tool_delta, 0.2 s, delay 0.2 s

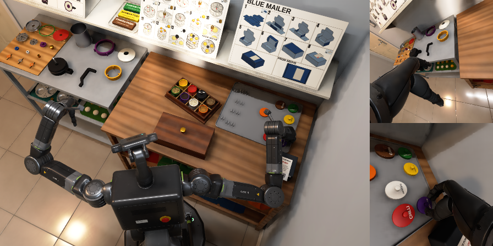R 467 1422 701, 0 100 0, 96 0 28, 27, tips 15 26 124, 24 68 125, 6 68 125, -10 40 66, -21 39 59. L -563 1242 760, 0 100 0, 11 0 -99, 96, tips 15 12 123, 21 -106 124, 4 -106 125, -13 -107 122, -28 -104 102. Base. Camera 1471, -2 87 49, 100 3 0

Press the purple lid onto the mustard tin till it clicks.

R500499518500500500499t500500500i500500500m500501500r500500500l500500500 L500500500 B500500500
